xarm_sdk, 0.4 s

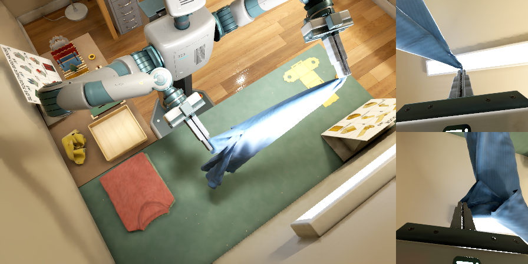R 600 -234 633, 92 11 -37, -11 99 0, 3. L 671 166 807, 93 -22 -30, 23 97 -1, 3. Base. Camera 794 -418 1452, -29 20 -94, 55 83 1
right.set_servo_cartesian([599.9, -233.8, 633.2, -179.9, 68.1, -173.4])
right.set_gripper_position(20)
left.set_servo_cartesian([670.9, 166.4, 807.4, -178.6, 72.7, 168.3])
left.set_gripper_position(18)
base.move(0.0, 0.0, 0.0)

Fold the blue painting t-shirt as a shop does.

right.set_servo_cartesian([611.8, -238.1, 702.7, -180.3, 68.7, -171.7])
right.set_gripper_position(35)
left.set_servo_cartesian([651.8, 192.2, 796.7, -180.0, 70.8, 167.7])
left.set_gripper_position(36)
